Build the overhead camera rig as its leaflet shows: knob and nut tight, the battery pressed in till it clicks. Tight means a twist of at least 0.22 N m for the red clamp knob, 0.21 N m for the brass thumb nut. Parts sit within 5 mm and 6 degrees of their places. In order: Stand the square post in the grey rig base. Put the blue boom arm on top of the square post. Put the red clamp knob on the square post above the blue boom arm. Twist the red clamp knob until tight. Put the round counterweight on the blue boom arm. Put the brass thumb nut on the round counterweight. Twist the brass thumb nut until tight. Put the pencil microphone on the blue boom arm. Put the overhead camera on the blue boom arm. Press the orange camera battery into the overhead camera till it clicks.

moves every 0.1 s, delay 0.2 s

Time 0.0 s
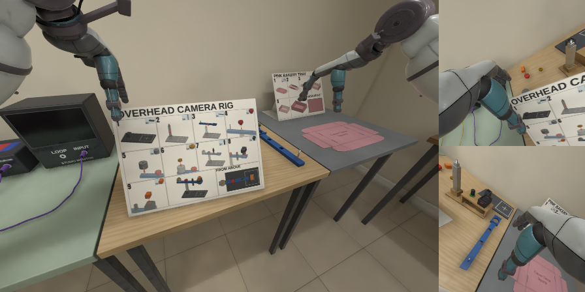C533 R591542390500600500458500591119t521487652i530630654m506630655e661546289 L432531347500600500542500409119t521514652i530370654m506370654e368543266 E475533

hold
R500498500 L500498500
R500493499e500494500 L500493500e501494499
R500487499e500488499 L500487499e502488498
R501481499e501481498 L501481499e502483497
R501478499e502475497 L501478499e503481498
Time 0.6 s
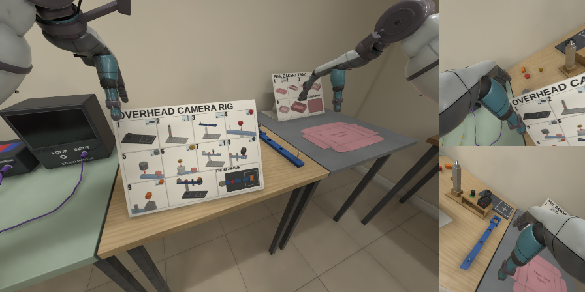C533 R591542391500600500458500591119t521487652i530630654m506630655e660546289 L431531348500600500542500409119t521514652i530370654m506370654e369543266 E475533

R500474500e502470497 L500473499e504478499
R499474500501500500500e502469497 L500473500e505479500
R500476500e502473496 L500477500501500500500e504480499
R500479500e501475497 L500480500e503481498
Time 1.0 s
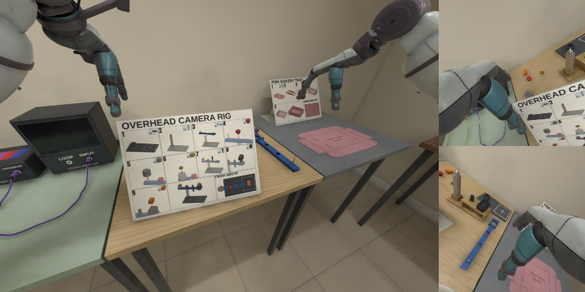C533 R590540393500600501458500591119t521487652i530630654m506630655e660542290 L430529350500600500542500409119t521514652i530370654m506370654e369543268 E475533

R500480500e501475497 L500480500e502480498
R500482500e501477498 L500482500e503482499
R500482500e501478498 L500482500e503483499
R500478501e501474497 L500479501e503481499
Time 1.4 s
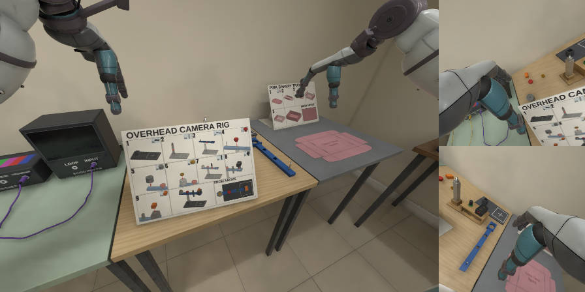C533 R589540395500600501458499591119t521487652i530630654m506630655e660540291 L430529352500600501542501409119t521514652i530370654m506370654e370544270 E475533

R500479500e501474497 L500479500e503481499
R500480500e501475497 L500480499e503481499
R500481500e501476497 L500481500e503482499
R500482500e501475497 L500481500e503482499
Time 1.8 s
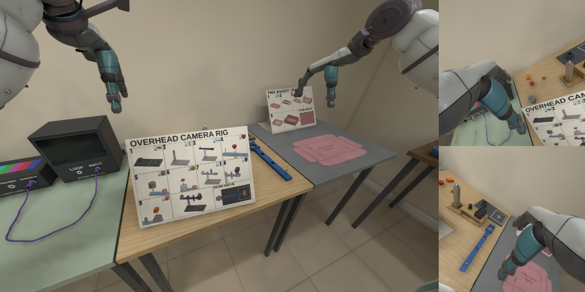C533 R588539397500600501458499591119t521487652i530630654m506630655e660537292 L429528354500600501542501409119t521514652i530370654m506370654e370544271 E475533

R500481500e501474496 L500481500e503482499
R500481500e501475496 L500482500e503483499
R500481500e501474496 L500481500e503483499
R500483500e501474496 L500482500e503484499
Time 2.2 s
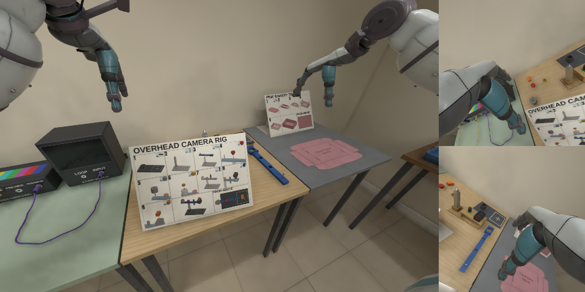C533 R587540399500600501458499591119t521487652i530630654m506630655e659534292 L428529355500600501542501409119t521514652i530370654m506370654e370545272 E475533

R500484500e501476496 L500485500e503486499
R500486500e501477496 L500486501e503487499
R500489501e501478496 L499489501e503489498
R500493501499500500500e501481497 L499494501499500500500e502491496
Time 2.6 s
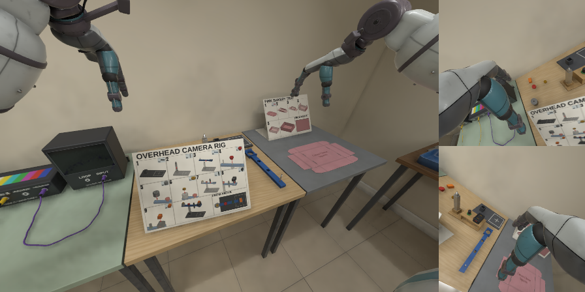C533 R586540400500600501458499591119t521487652i530630654m506630655e659532292 L427529357500600501542501409119t521514652i530370654m506370654e370547274 E475533

R500498501e500490500
Re500498500 L500502501
hold
R500498500
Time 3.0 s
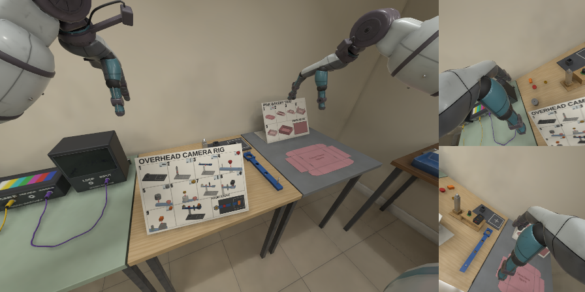C533 R585545403500600499458501591119t521487652i530630654m506630655e658531293 L426534360500600500542500409119t521514652i530370654m506370654e370550275 E475533

hold
hold
Le493486493
Le486475486
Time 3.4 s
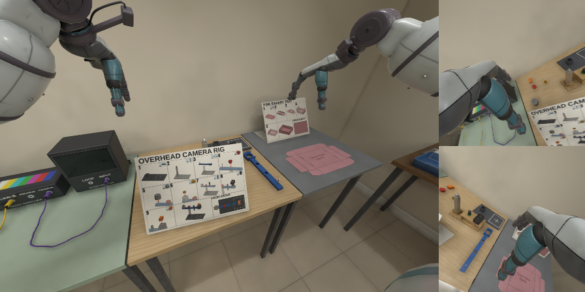C533 R585544402500600500458500591119t521487652i530630654m506630655e658531293 L426533359500600500542500409119t521514652i530370654m506370654e370549274 E475533

Le485469483
Le486468482
Le488468483
Le489471483
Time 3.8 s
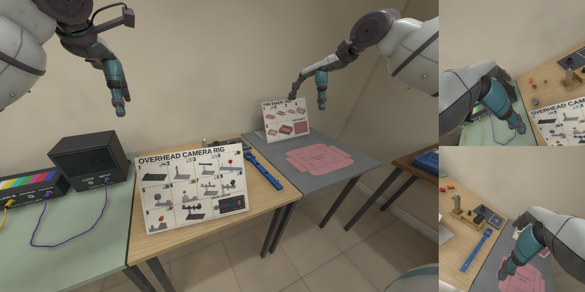C533 R585544403500600500458500591119t521487652i530630654m506630655e658531293 L426534360500600500542500409119t521514652i530370654m506370654e365538268 E475533

Le491470483
Le493468483
Le494467483
Re500500500 Le496468483
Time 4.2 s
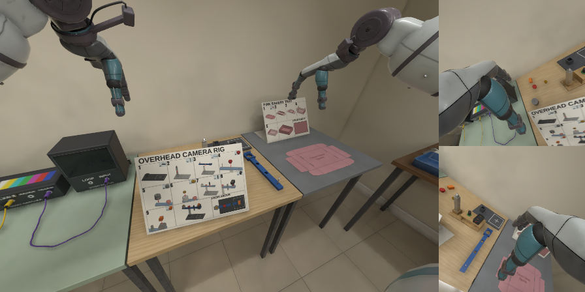C533 R585544403500600500458500591119t521487652i530630654m506630655e658531293 L426534360500600499542500409119t521514652i530370654m506370654e361524261 E475533

Le498468484
Le499469484
Le500470484
Le503468485
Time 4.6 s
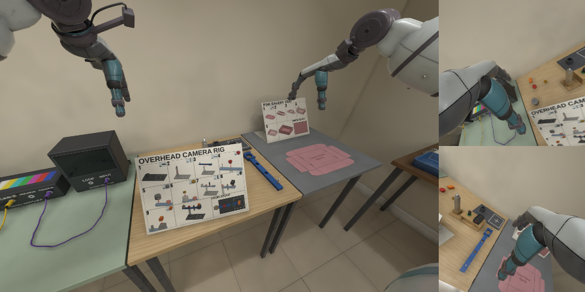C533 R585544403500600500458500591119t521487652i530630654m506630655e658531293 L426534360500600500542500409119t521514652i530370654m506370654e360510255 E475533

Le504468485
Le505469485
Le507469486
Le508471487
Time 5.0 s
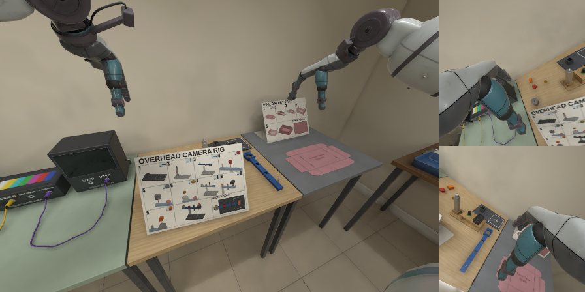C533 R585544403500600500458500591119t521487652i530630654m506630655e658531293 L426534360500600500542500409119t521514652i530370654m506370654e362497248 E475533

hold
hold
hold
hold
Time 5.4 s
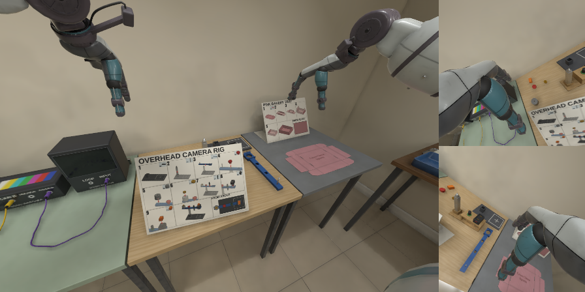C533 R585544403500600500458500591119t521487652i530630654m506630655e658531293 L426533359500600500542500409119t521514652i530370654m506370654e364489245 E475533

hold
hold
B500498500
B500494499
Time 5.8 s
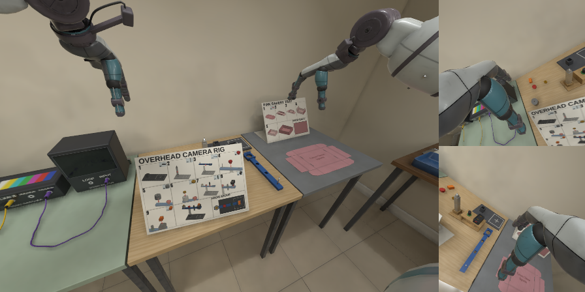C533 R585544403500600500458500591119t521487652i530630654m506630655e658531293 L426533359500600500542500409119t521514652i530370654m506370654e364489245 E475533

B500490499
B500486498
B499482498
B499478498
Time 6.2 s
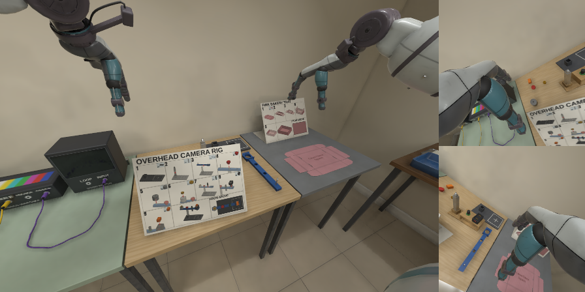C533 R585544403500600500458500591119t521487652i530630654m506630655e659531293 L426534359500600500542500409119t521514652i530370654m506370654e365489245 E475533

R501500500 B499475498
B500472497
B500469496
B499467496
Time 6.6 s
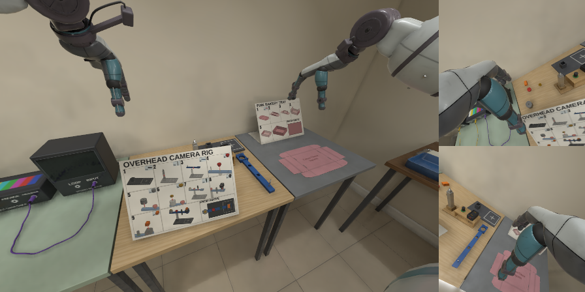C533 R585544403500600500458500591119t521487652i530630654m506630655e659531293 L426533360500600500542500409119t521514652i530370654m506370654e364489245 E475533

B499465496
B499463496
B499462496
B499462496
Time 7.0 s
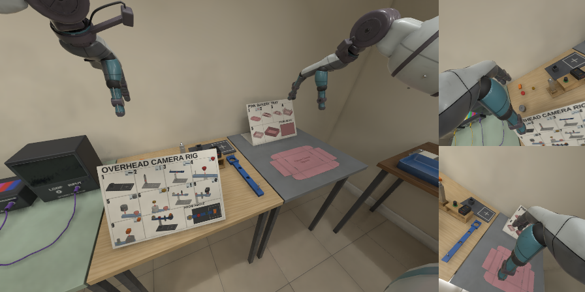C533 R585544403500600500458500591119t521487652i530630654m506630655e659531293 L426533359500600500542500409119t521514652i530370654m506370654e364489245 E475533

B499462496
B499462496
B499462496
B499464496
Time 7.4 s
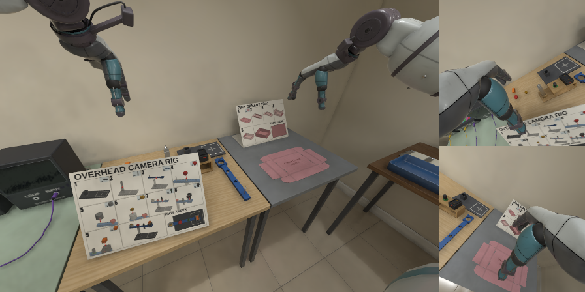C533 R585544403500600500458500591119t521487652i530630654m506630655e658531293 L426534359500600500542500409119t521514652i530370654m506370654e364489245 E475533

B499466496
B499467496
B500469497
B500473497
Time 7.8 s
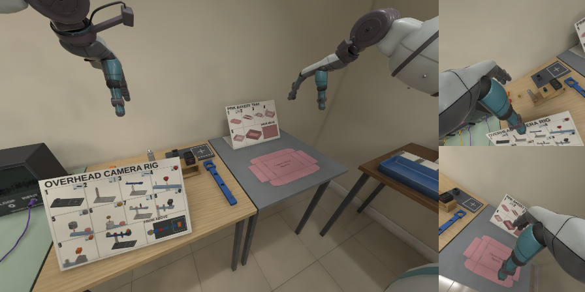C533 R585544403500600500458500591119t521487652i530630654m506630655e658531293 L426533359500600500542500409119t521514652i530370654m506370654e364489245 E475533

L499500500 B499476497
B499479498
B500483499
B500487499
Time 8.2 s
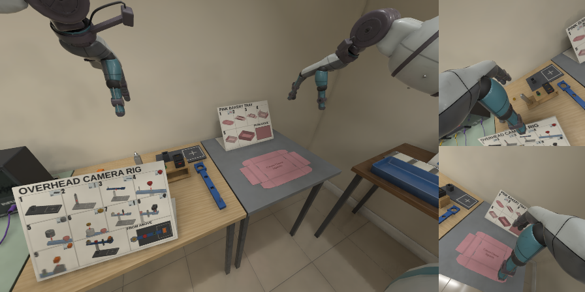C533 R585545402500600500458500591119t521487652i530630654m506630655e657531292 L426534359500600500542500409119t521514652i530370654m506370654e363489244 E475533

B500491498
B500495499
hold
hold
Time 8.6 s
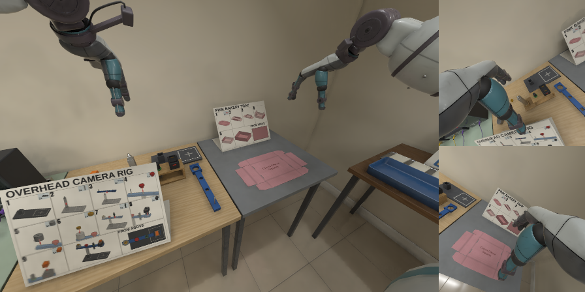C533 R585545403500600500458500591119t521487652i530630654m506630655e658531293 L426533359500600500542500409119t521514652i530370654m506370654e364489245 E475533

hold
hold
hold
hold
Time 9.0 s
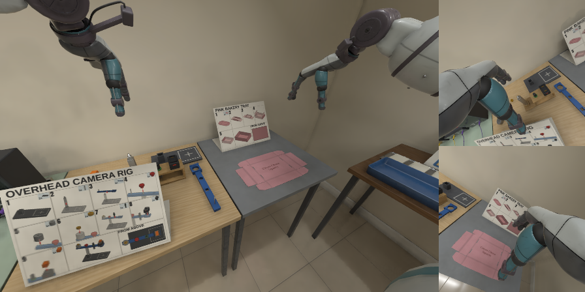C533 R585544403500600500458500591119t521487652i530630654m506630655e659531293 L426533359500600500542500409119t521514652i530370654m506370654e364489245 E475533

L495508503t500497501i500503501m500503500
L489517507t500494501i500506501m500507500
L482528511t500491501i500509501m500510500
L479536515t500490500i500510500m500510500e492518503
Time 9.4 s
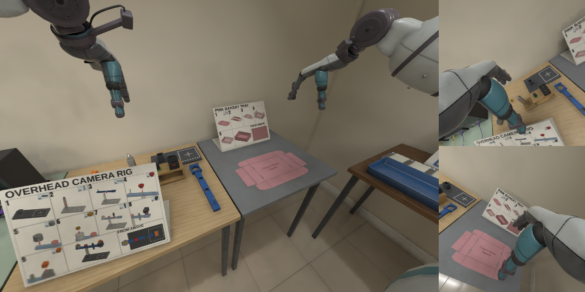C533 R585544403500600500458500591119t521487652i530630654m506630655e658531293 L424537361500600500542500409117t522511653i530374655m506373654e363492246 E475533

L476541516t500490500i500510500m500510500e492520503
L476542516t500489500i500510500m500511500e492521503
L476544515t500489500i500510500m500511500e492524504
L476543516t500489500i500510500m500511500e493524505
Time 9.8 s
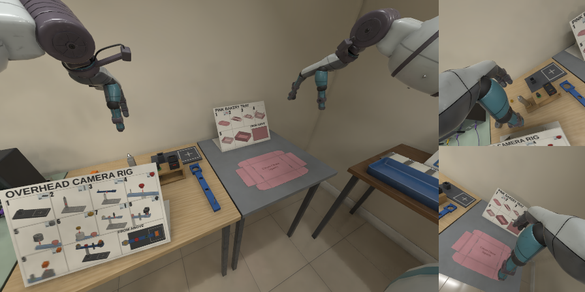C533 R585544403500600500458500591119t521487652i530630654m506630655e658531293 L414554367500600499542499409090t522498653i530387655m506386654e360500247 E475533

L477545514t500489500i500511500m500511500e493524504
L478544514t500489500i500511500m500511500e495522505
L478544515t500490500i500511500m500511500e496521505
L479542516t500491500i500505500m500505500e497521506
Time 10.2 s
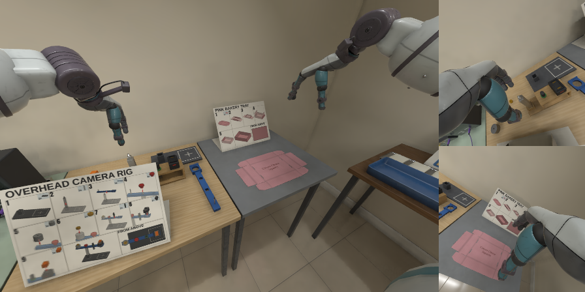C533 R585544403500600500458500591119t521487652i530630654m506630655e659531293 L404573374500600499542499409063t522484653i530401655m506400655e357510249 E475533

L480536514t500498500i500505500m500505500
L482528511t500498500
L487521508i500504500m500501500
L491512506t500489498i500508498m500504499
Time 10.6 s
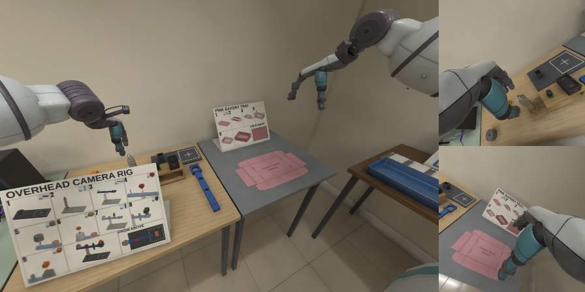C533 R585545403500600500458500591119t521487652i530630654m506630655e658531293 L395589380500600499542499409049t522477653i530408655m506408654e356519252 E475533

L496505503t500498500i500499500m500501500
L498501501i500497500m500500501
Lm500498501
Li500499500m500499500
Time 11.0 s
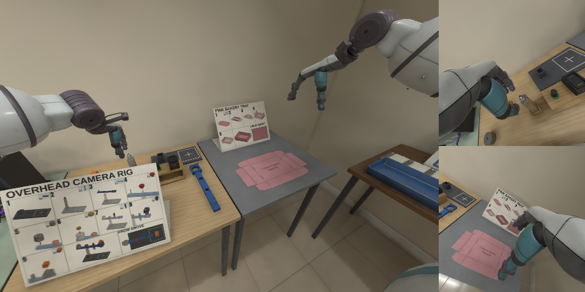C533 R585545403500600500458500591119t521487652i530630654m506630655e658531293 L393592381500600500542500409043t522473653i530410655m506410655e356521253 E475533

Lt500501500
hold
L501501501
L504508504
L507517506e505505510
L506523506e504508509
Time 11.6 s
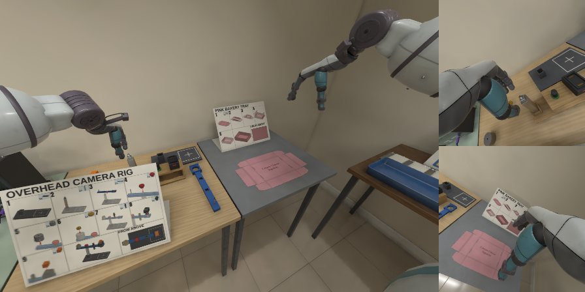C533 R585545403500600500458500591119t521487652i530630654m506630655e658531293 L393594382500600500542500409046t521475653i530409655m506409655e356522254 E475533

L504524505e503510508
L503524504e502511506
L503522502t500498500i500502500m500502500e501510504
L502521500t500495500i500505500m500505500e500509502
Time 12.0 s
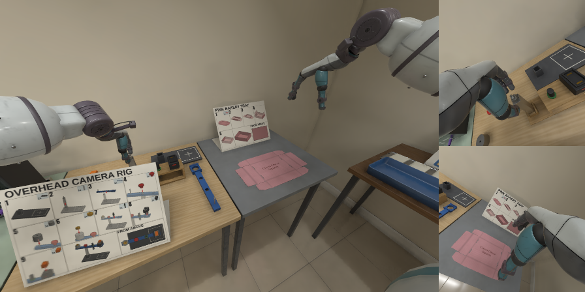C533 R585544402500600500458500591119t521487652i530630654m506630655e658531293 L395603384500600500542500409046t521475653i530409655m506409655e358525257 E475533

L501520499t500492500i500508500m500509500
L500510500t500490500i500510500m500510500
Lt500489500i500511500m500511500
L500500499t500490500i500505500m500505500
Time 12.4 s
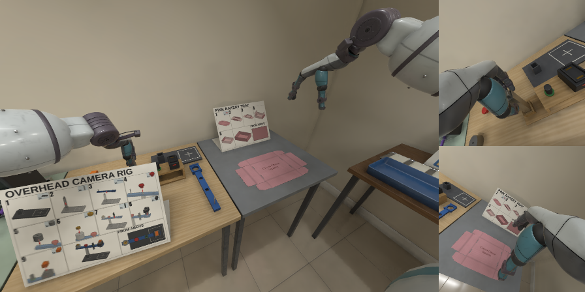C533 R585544402500600500458500591119t521487652i530630654m506630655e658531293 L396610384500600500542500409030t522467653i530417655m506417655e358529258 E475533

Lt500501500i500505500m500506500
Lt500493497i500506498m500503498
Lt501483494i500512496m500506497
Lt503473491i500515494m500506496
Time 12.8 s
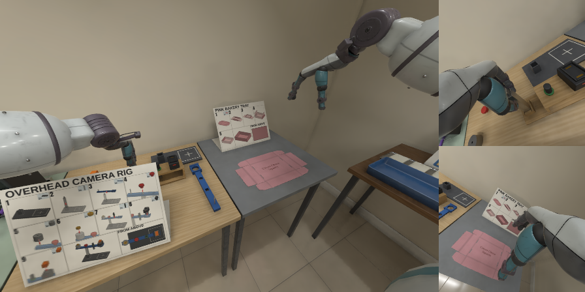C533 R585544403500600500458500591119t521487652i530630654m506630655e658531293 L396611384500600500542500409022t521465654i530423655m506423655e358529258 E475533

Lt503475492m500507497
Lt503475492i499515495m501508497
hold
hold
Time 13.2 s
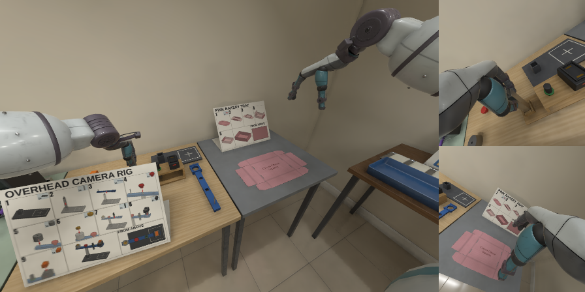C533 R585544402500600500458500591119t521487652i530630654m506630655e658531293 L396611384500600500542500409019t521462653i530423654m506423654e358529258 E475533

hold
L500490500
L500479501
L501471500e500485496
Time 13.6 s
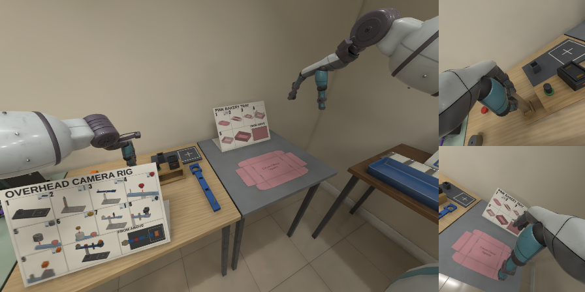C533 R585544402500600500458500591119t521487652i530630654m506630655e659531293 L396609384500600500542500409019t521462653i530423654m506423654e358529258 E475533

L501469499e500483495
L502467502e502484498
L504469507500500500500e506486505
L506473521e513488515
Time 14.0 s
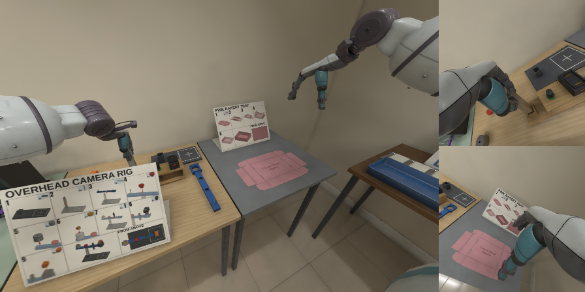C533 R585545403500600500458500591119t521487652i530630654m506630655e658531293 L396597385500600500542500409019t521462653i530423654m506423654e358523257 E475533

L509480535e521494527
L513486547500499500500e529499536
L514494552e535504542
L513498552501499501500e537507541
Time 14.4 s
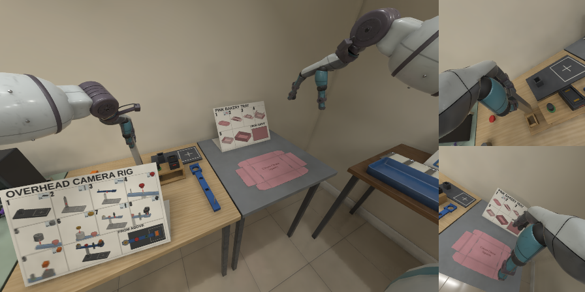C533 R585544403500600500458500591119t521487652i530630654m506630655e659530293 L400587398501600500543500409019t521462653i530423654m506423654e367520267 E475533

L512503550e538510538
L511505549502499501500e540512536
L511509546e541517534
L509511537e536515528
